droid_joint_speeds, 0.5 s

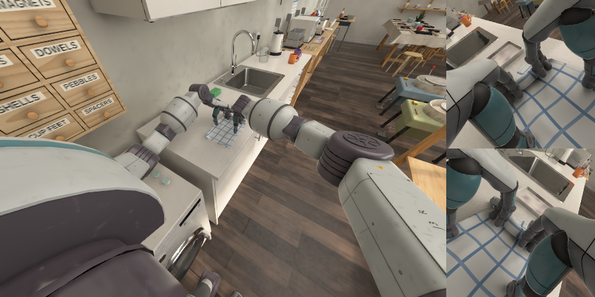R joints 85 -10 -97 57 -134 55 -113, 761 361 932, 0 8 -100, 96 29 3, 70, tips 21 13 153, 30 103 155, 6 103 155. L joints 38 39 -7 79 55 -70 -17, 760 474 931, 0 -8 -100, -96 28 -2, 70, tips 21 -13 153, 30 -103 154, 6 -103 154. Torso joints 556. Head 33 49. Camera 110 42 1534, 55 36 -75, 54 -84 0

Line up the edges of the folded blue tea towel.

[0.00, -0.01, 0.00, -0.02, 0.00, -0.01, -0.01, 0.41, 0.000, 0.000, 0.000, 0.000, 0.000, 0.000, 0.000, 0.000, 0.000, 0.01, 0.00, 0.00, -0.01, 0.00, 0.00, 0.00, 0.40, 0.000, 0.000, 0.000, 0.000, 0.000, 0.000, 0.000, 0.000, 0.000, -0.001, 0.00, 0.00]
